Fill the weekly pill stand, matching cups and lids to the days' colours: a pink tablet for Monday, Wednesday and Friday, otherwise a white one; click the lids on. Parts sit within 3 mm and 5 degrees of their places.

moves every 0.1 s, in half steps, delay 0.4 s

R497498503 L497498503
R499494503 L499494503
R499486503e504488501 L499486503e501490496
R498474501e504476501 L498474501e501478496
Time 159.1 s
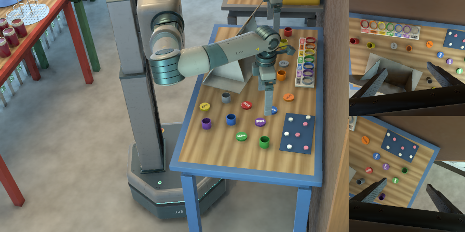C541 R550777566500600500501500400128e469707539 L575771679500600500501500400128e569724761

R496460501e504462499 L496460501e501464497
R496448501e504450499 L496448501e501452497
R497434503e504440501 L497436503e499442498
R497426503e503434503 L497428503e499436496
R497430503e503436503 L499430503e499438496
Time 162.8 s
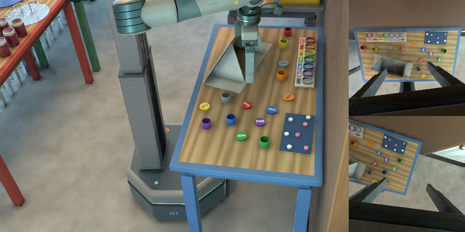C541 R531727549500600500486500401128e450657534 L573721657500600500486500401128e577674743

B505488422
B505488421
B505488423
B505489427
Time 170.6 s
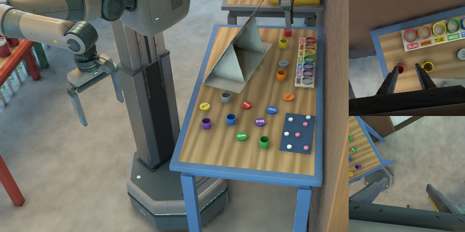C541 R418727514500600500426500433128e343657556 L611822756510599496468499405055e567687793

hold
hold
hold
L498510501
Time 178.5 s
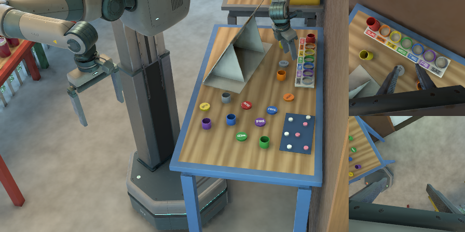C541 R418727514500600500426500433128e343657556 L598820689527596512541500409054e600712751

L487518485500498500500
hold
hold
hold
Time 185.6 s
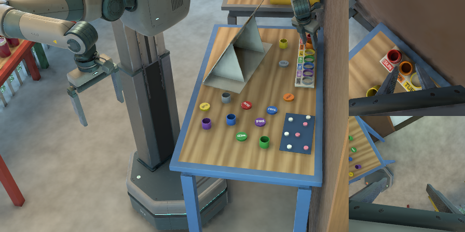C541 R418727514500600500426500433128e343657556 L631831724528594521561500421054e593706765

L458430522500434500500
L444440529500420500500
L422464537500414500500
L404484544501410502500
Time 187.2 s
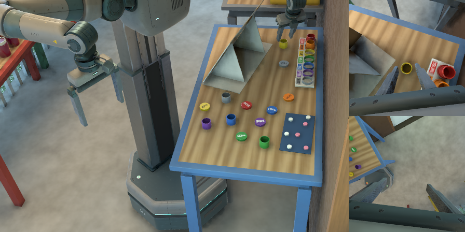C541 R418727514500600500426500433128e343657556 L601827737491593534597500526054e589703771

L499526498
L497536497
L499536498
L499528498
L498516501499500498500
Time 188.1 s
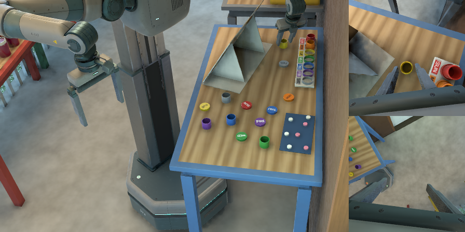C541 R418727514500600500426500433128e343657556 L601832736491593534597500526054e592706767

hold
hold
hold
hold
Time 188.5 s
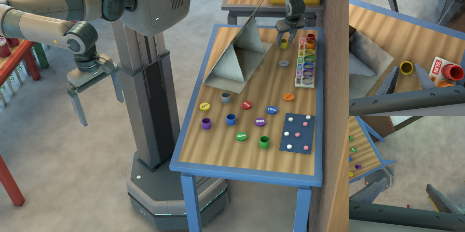C541 R418727514500600500426500433128e343657556 L601834736491594534597500526054e592707767

hold
L498486501500502500500
L502470499500508500500
L517452486500526500500
L532440470500548500500
L550436453500566500500
L559440440500578500500
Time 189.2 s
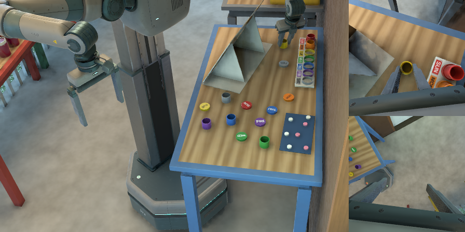C541 R418727514500600500426500433128e343657556 L601834737491594534597500526038e592706767

L573448425500584500500
L584458416500588500500e523502468
L584470416502590499500
L579480426500588497500
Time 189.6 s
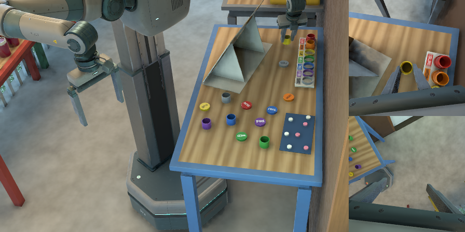C541 R418727514500600500426500433128e343657556 L605826733498594535600500505038e591704769

L560490441500582497500
L545500460499572498500
L528512474499554498500
L517520486500534500500
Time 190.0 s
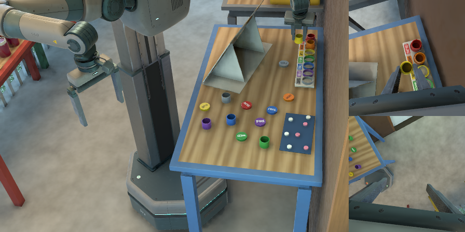C541 R418727514500600500426500433128e343657556 L617819720514594532591501459038e593704765

L508518494500518500500
hold
hold
hold
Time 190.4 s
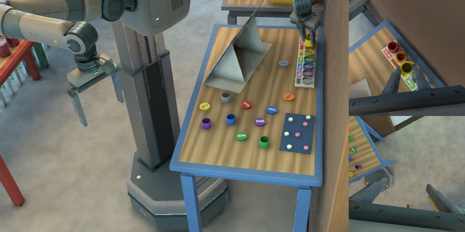C541 R418727514500600500426500433128e343657556 L626818713526594523567500426038e594705764

hold
L498506501
L498516501
L501530502
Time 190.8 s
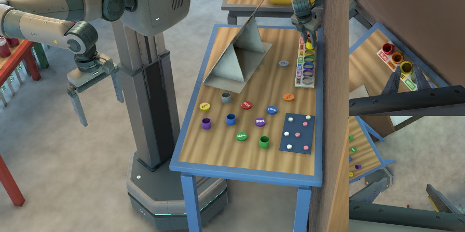C541 R418727514500600500426500433128e343657556 L627821712528594522561500421038e595705763

L500538503
L498540504
L497538503
L497530503
L497522503500500500516
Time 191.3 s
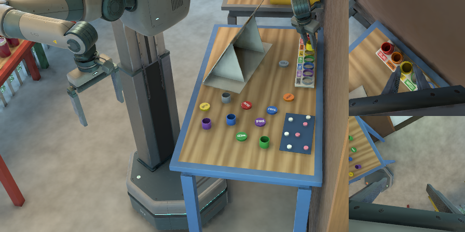C541 R418727514500600500426500433128e343657556 L627824712528594521561500421038e595706762

hold
L497508500
hold
hold
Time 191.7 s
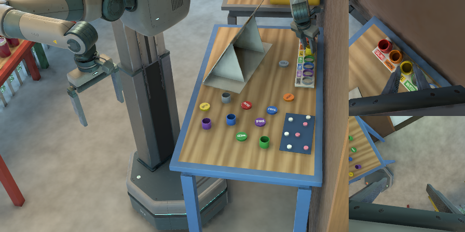C541 R418727514500600500426500433128e343657556 L627830712528594522561500421039e597709759

hold
hold
L498488501
L499474498
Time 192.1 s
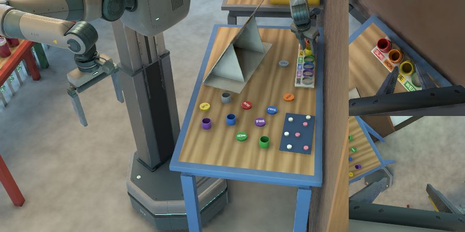C541 R418727514500600500426500433128e343657556 L627831712528594522561500421054e597710758

L494448490
L488428476
L477418454
L463424431498500501500e511486483
L451440408e525498453
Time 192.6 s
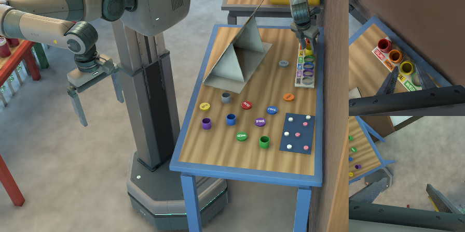C541 R418727514500600500426500433128e343657556 L627830712527594522561500421054e597709759

L441460390498500501500
L434478381500500503500
L428492377
L427502373497500503500
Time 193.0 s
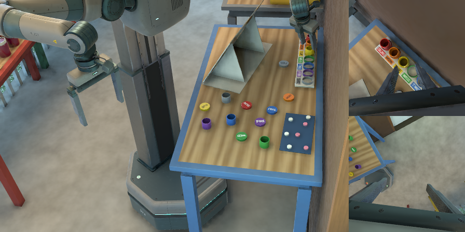C541 R418727514500600500426500433128e343657556 L623817704527594521561500421054e596706760

L426508371497500503500e535538371
L426510371497500503500
L426510371497500503500
L427508373497500505500
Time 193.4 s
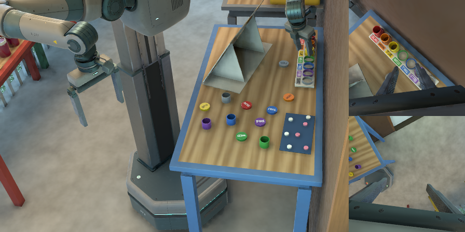C541 R418727514500600500426500433128e343657556 L613814685526594520561500421054e602709747

L426510374497500505500
L426510374497500505500
L426514374495500504500e493534365
L427512373495500504500
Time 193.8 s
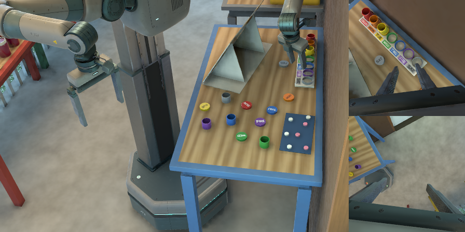C541 R418727514500600500426500433128e343657556 L603815666525595519561500421054e607715727

L430512373
L430510373497500503500
L431508375
L433508373497500503500
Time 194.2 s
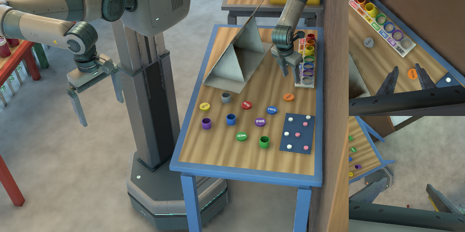C541 R418727514500600500426500433128e343657556 L590818643523596518561500421054e608722706

L433508373
L436508371497502503500
L436508371
L435508372497500503500
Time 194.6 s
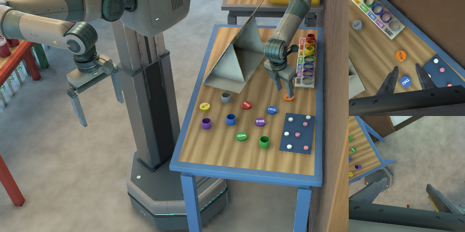C541 R417727514500600500426500433128e343657556 L580819623521596517561500421054e604727685

L430508373
L429508375496500501500
L428508377
L435512388
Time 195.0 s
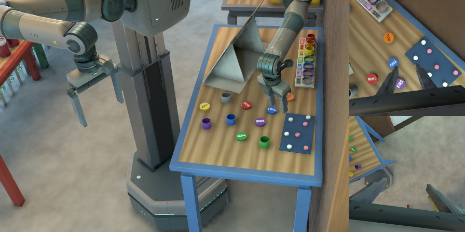C541 R417727514500600500426500433128e343657556 L570821602520597516561501421054e596731665

L442518405
L458522434
L472522458497500503500
hold
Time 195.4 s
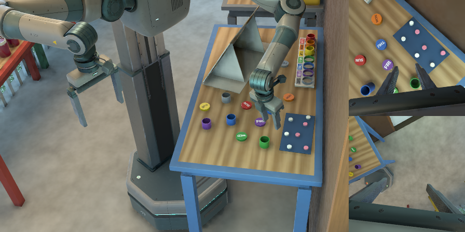C541 R417727514500600500426500433128e343657556 L559823581519597516561501421054e584733646

L496506493
hold
hold
hold
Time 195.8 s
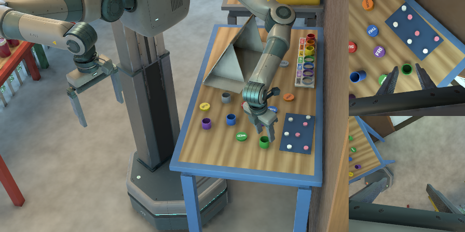C541 R417727514500600500426500433128e343657556 L552826571519597515561500421054e573736635

L495512504
L492526506
L491536508
L494534508
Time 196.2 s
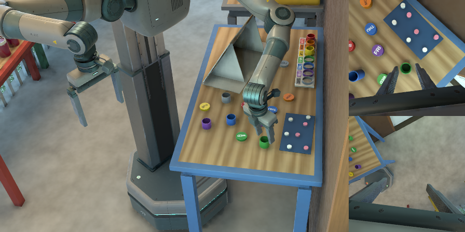C541 R418727514500600500426500433128e343657556 L552827570518597515561500421054e573736635

L497526505
L500516503
hold
hold
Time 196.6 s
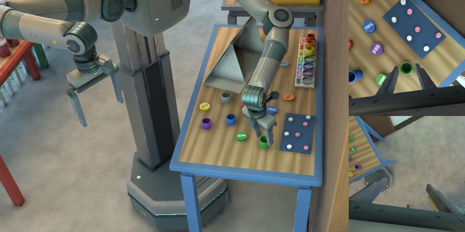C541 R417727514500600500426500433128e343657556 L551831570518597514561500421054e571738635

L500500503
L500500503499500498475
hold
L500498503
